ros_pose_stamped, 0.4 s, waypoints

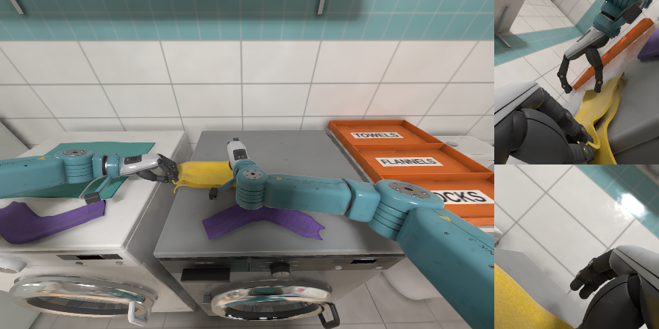R 644 43 47, 63 12 -76, 75 14 65, 57, tips 15 10 125, 21 83 125, 4 83 126. L 581 234 22, 22 -49 -85, -35 77 -53, 0, tips 15 -38 125, 21 -50 126, 4 -49 125. Base. Head 0 40. Camera 210 0 391, 76 0 -65, 0 -100 0
right_pose: {position: {x: 0.6445, y: 0.0435, z: 0.0466}, orientation: {x: 0.600, y: 0.722, z: 0.266, w: 0.218}}
right_gripper: {position: 0.0572}
right_thumb: {thumb_x: 0.0153, thumb_y: 0.0105, thumb_z: 0.1249}
right_index: {index_x: 0.0214, index_y: 0.0826, index_z: 0.1253}
right_middle: {middle_x: 0.0041, middle_y: 0.0827, middle_z: 0.1255}
left_pose: {position: {x: 0.5813, y: 0.2337, z: 0.0215}, orientation: {x: -0.205, y: 0.938, z: -0.272, w: 0.058}}
left_gripper: {position: 0.0000}
left_thumb: {thumb_x: 0.0146, thumb_y: -0.0380, thumb_z: 0.1246}
left_index: {index_x: 0.0211, index_y: -0.0503, index_z: 0.1257}
left_middle: {middle_x: 0.0038, middle_y: -0.0491, middle_z: 0.1246}
base: {forward: 0.0000, left: 0.0000, turn_left: 0.000}
head: {pan: 0.000, tilt: 0.701}

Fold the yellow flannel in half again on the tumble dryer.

right_pose: {position: {x: 0.6443, y: 0.0434, z: 0.0398}, orientation: {x: 0.599, y: 0.723, z: 0.266, w: 0.218}}
right_gripper: {position: 0.0576}
right_thumb: {thumb_x: 0.0153, thumb_y: 0.0105, thumb_z: 0.1239}
right_index: {index_x: 0.0214, index_y: 0.0828, index_z: 0.1253}
right_middle: {middle_x: 0.0042, middle_y: 0.0829, middle_z: 0.1256}
left_pose: {position: {x: 0.5816, y: 0.2337, z: 0.0216}, orientation: {x: -0.205, y: 0.938, z: -0.272, w: 0.058}}
left_thumb: {thumb_x: 0.0196, thumb_y: -0.0726, thumb_z: 0.1070}
left_index: {index_x: 0.0183, index_y: -0.0253, index_z: 0.1128}
left_middle: {middle_x: 0.0049, middle_y: -0.0394, middle_z: 0.1189}
base: {forward: 0.0000, left: -0.0001, turn_left: 0.000}
head: {pan: 0.002, tilt: 0.701}
